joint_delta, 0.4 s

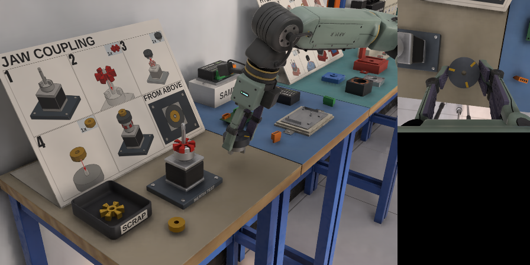R joints 48 98 -70 136 -85 90 63, 578 146 924, 26 13 -96, 45 -89 0, 57. Torso joints 618. Camera -57 602 1322, 78 -44 -45, -50 -87 -1

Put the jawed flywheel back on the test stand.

R496526555471555524483487
